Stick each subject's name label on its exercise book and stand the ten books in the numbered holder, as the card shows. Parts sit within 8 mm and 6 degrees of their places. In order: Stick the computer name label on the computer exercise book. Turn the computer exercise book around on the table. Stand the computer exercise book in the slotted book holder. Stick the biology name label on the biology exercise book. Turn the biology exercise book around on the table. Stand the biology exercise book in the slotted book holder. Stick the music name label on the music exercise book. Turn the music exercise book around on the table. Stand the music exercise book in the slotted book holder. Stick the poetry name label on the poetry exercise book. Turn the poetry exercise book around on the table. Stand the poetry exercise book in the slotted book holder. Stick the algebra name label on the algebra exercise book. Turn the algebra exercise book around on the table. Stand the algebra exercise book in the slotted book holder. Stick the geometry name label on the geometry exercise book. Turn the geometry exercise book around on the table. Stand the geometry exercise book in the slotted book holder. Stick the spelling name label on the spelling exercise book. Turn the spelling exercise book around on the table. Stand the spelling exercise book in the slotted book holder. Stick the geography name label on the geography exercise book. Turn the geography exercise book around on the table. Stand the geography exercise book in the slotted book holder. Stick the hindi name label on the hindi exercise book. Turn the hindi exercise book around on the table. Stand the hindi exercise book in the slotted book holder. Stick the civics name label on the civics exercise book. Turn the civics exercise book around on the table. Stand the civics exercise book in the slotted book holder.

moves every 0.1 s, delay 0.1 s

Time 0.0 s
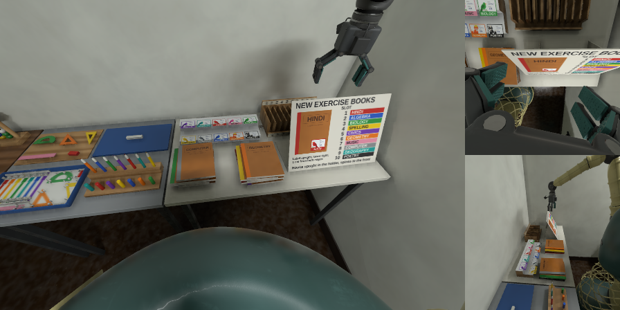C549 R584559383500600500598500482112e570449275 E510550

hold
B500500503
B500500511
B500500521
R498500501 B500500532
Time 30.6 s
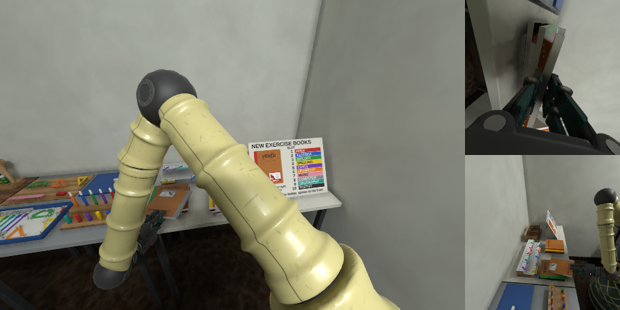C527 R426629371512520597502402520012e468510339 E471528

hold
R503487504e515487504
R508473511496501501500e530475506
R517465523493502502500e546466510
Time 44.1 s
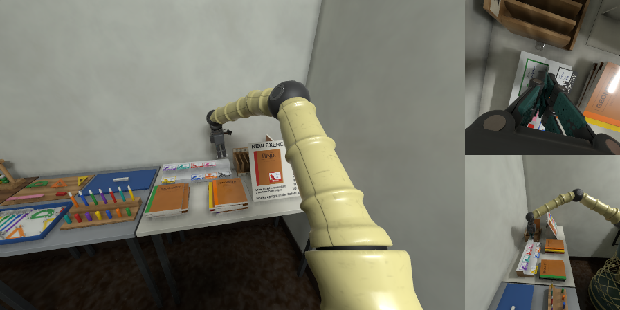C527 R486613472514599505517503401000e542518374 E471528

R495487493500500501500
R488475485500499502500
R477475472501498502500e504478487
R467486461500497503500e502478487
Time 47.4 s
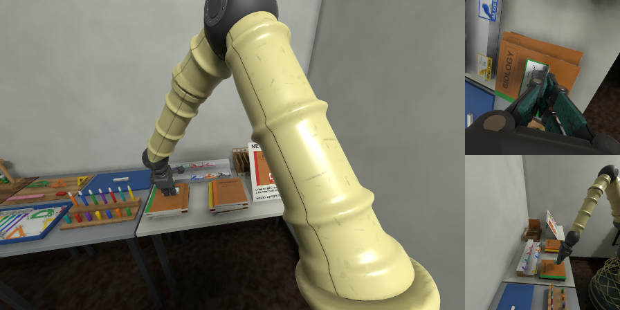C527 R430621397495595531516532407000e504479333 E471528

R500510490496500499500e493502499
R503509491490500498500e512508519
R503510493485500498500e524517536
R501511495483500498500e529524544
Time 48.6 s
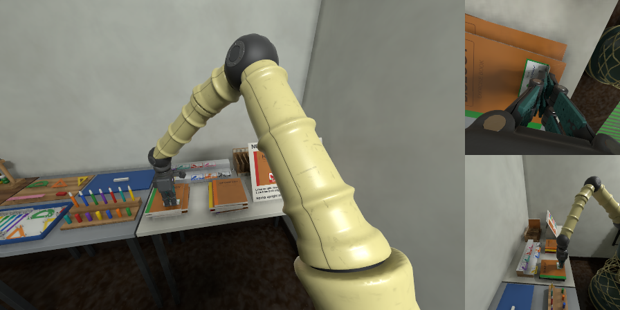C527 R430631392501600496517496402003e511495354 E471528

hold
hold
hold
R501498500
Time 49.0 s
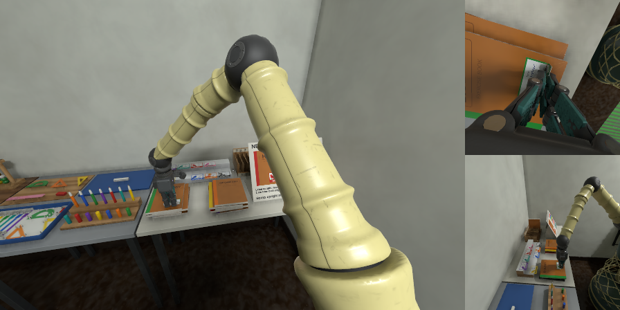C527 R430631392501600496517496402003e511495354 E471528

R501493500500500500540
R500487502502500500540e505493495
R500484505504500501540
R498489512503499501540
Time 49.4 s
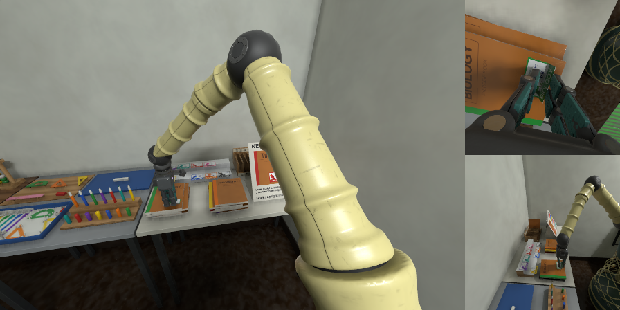C527 R431628393501600498517498401032e512493352 E471528

R495495517502499500540
R495504520500500500540
R496509520500500500536
R498514517e495516512
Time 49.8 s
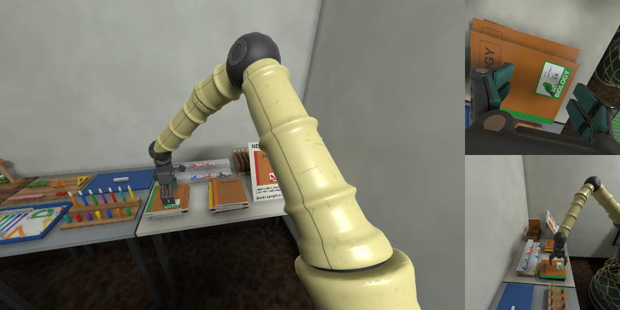C527 R429627400500600499518499402102e512494353 E471528

R498518512e495515511
R499518506e495511508
R500515501e495507504
R500511499e496505502
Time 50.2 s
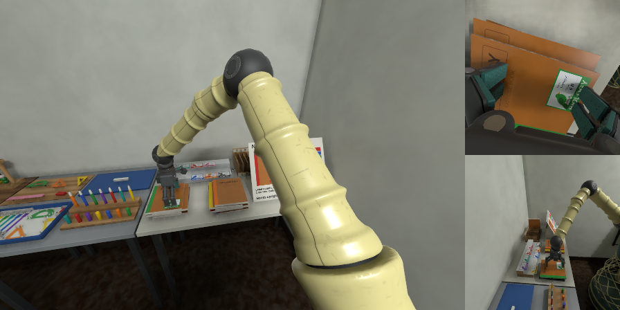C527 R429634405500600499518499402112e510501358 E471528

R500508499
R502505499500495500500
R506505499500488500500
R509505499500481500500
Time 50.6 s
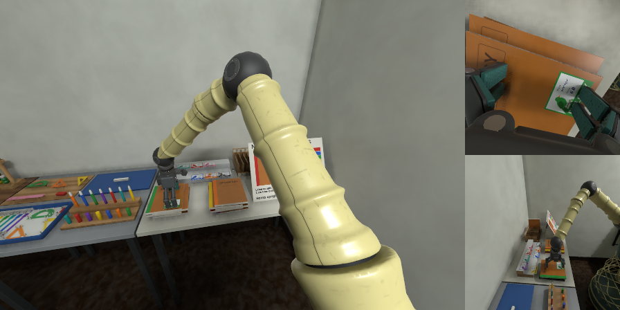C527 R429636405500600500523500403112e510502359 E471528

R511505499500476500500e519506511
R511505499500471500500e522509513
R510505499500467500500e522510513
R509504500500466500500e522511513
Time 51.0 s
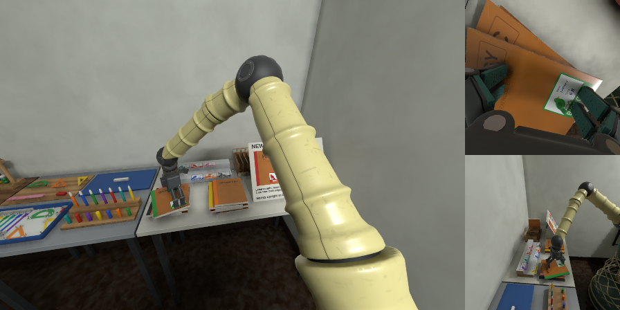C527 R433636404500600500557500418112e517503362 E471528

R508504501500466500500e520513514
R506504501500466500500e518514513
R504504501500467500500e516514512
R502504502500467500500e514515512
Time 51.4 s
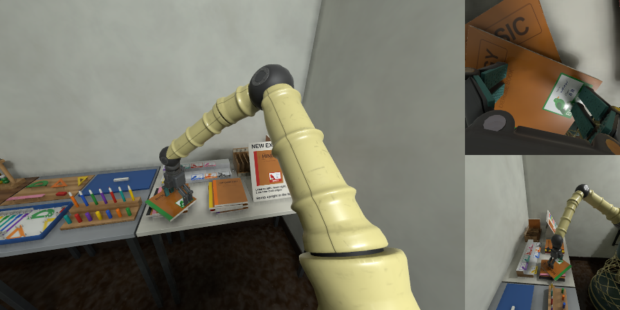C527 R436636405500600500590500456112e526508367 E471528

R499505502500466500500e511515511
R498505502500466500500e509516510
R496505501500466500500e508516510
R494505501500466500500e506516510
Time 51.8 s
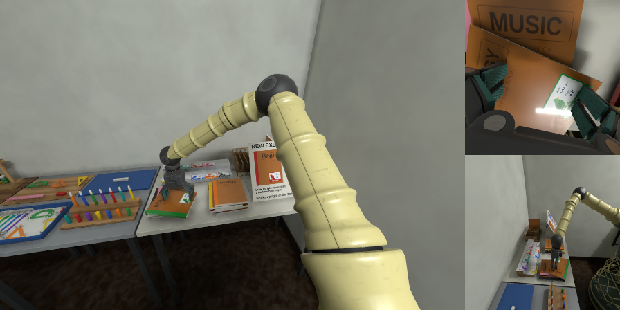C527 R436636405500600500600500504112e531513372 E471528

R494505500500466500500e504516509
R493504499500466500500e503515508
R493504499500466500500e503514507
R492504499500466500500e501515507
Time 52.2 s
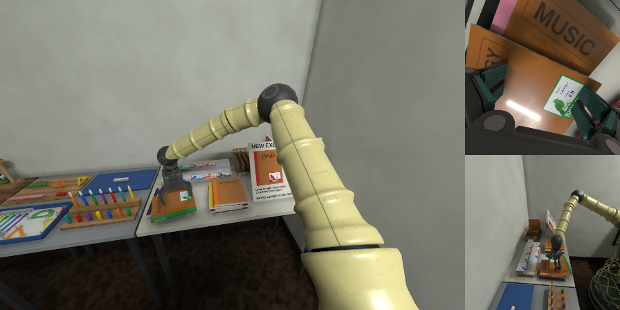C527 R433636405500600500585500552112e534520375 E471528

R492505497499467500500e501515507
R492505496500467500500e500513506
R492505494500466500500e500513506
R493505494499466500500e500512505
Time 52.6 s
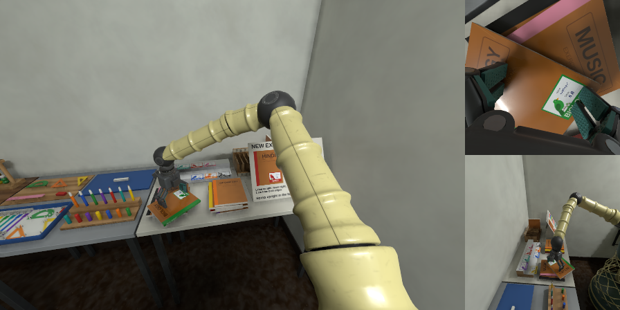C527 R429636404500600500550500587112e534525378 E471528

R494505494499467500500e500512505
R494505493500470500500e500512505
R495505494500474500500
R497505496499480500500
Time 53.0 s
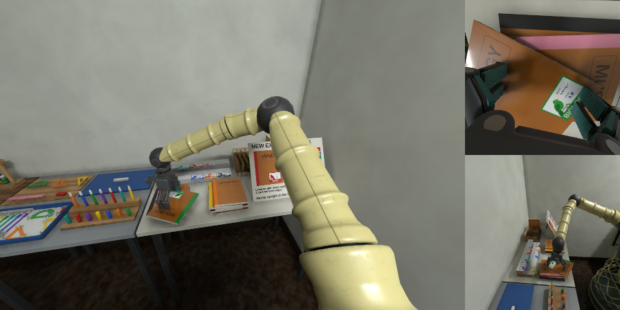C527 R427636401500600500506500600112e534529379 E471528

R498505497499486500500
R499505498500492500500
hold
hold
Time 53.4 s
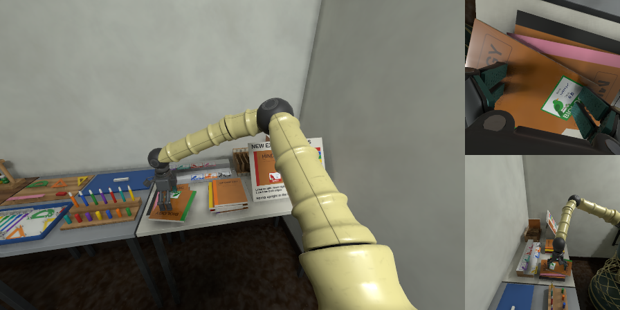C527 R426636401500600501489499599112e534530380 E471528

hold
R500490499502498500500
R501475497505495501489e509484494
R502466492513490504500e516472489
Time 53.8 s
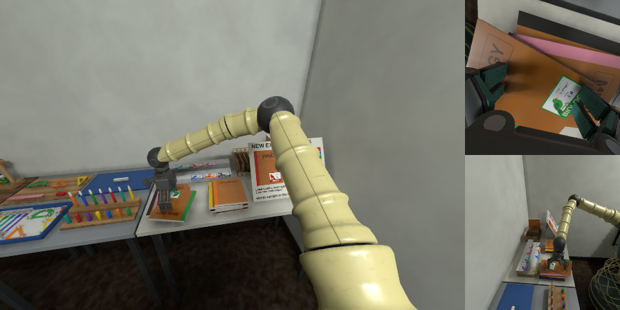C527 R426633400500600503487497599112e534529379 E471528

R505469488521486505481e517462483
R505477486526485505500e510459480
R505485484527487504488e503461479
R505489480527493504500e492464478
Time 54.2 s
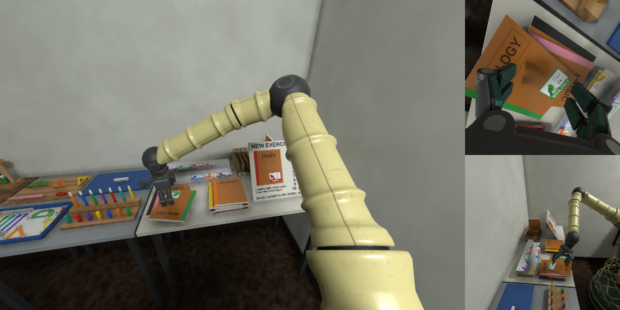C527 R428621395490594533470465589088e540514373 E471528

R505491475527499505486e484473481
R505493469526506508500e478487488
R505495464524513512481e466494491
R503497456522518511500e444496487
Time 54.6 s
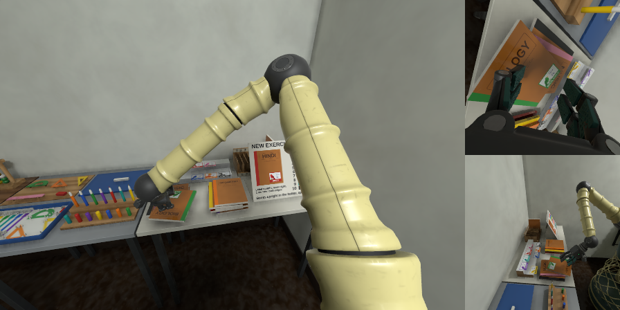C527 R430617383483572567477431569064e535503365 E471528

R501500451520521508500e425502483
R499511455518521503500e417517486
R498520464517519499485e414527484
R499526478516514498500e421523476
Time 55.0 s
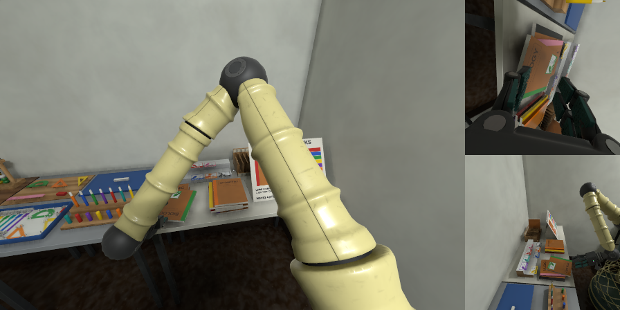C527 R431620365499549587501413549047e507504360 E471528

R498524492515507498500e434513469
R499516499510503498500e458506477
hold
hold
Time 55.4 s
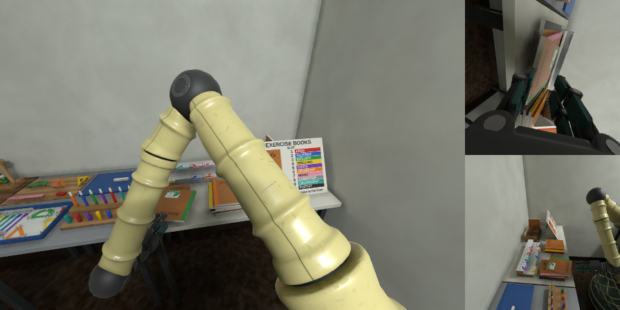C527 R430628361508532594503405532035e481511350 E471528

hold
R500507504505500500500
R500513510510500499500
R500515517509500499500
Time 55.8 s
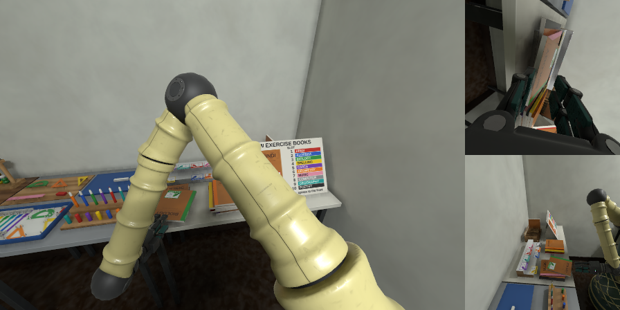C527 R430630362509528596503404527035e478512349 E471528

R501511522505500499500
R503508523e503508507
R502505519501500500464e506505508
R501501511
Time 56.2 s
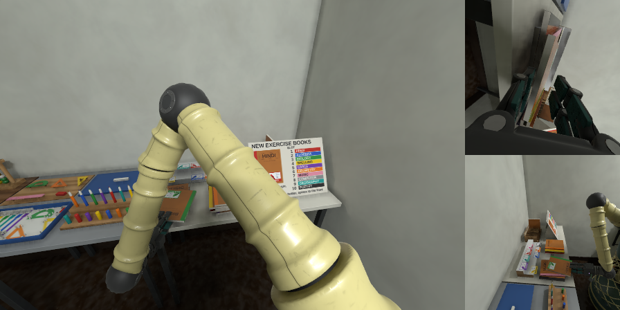C527 R431634371509521597501402521035e473517349 E471528

R500496503
R500492499
R500492499499500500500
R500494500
